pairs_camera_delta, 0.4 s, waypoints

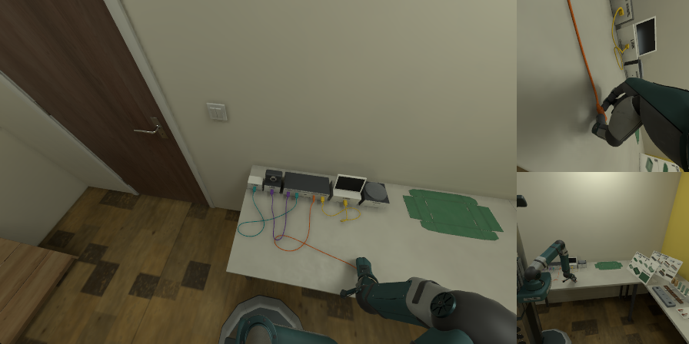R 456 430 762, 50 58 65, 17 -80 58, 2, tips 18 34 106, 19 57 107, 6 45 63. Base. Head 100 54. Camera 877, 0 -59 -81

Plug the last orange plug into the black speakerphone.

position x=-19 y=-38 z=-12 rotation rx=-11.5 ry=-4.7 rz=-18.0 grip=-2 thumb thumb_x=+1 thumb_y=+2 thumb_z=-1 index index_x=+0 index_y=-2 index_z=-1 middle middle_x=+0 middle_y=-1 middle_z=+3 | base forward=+0 left=+0 turn_left=+0.0
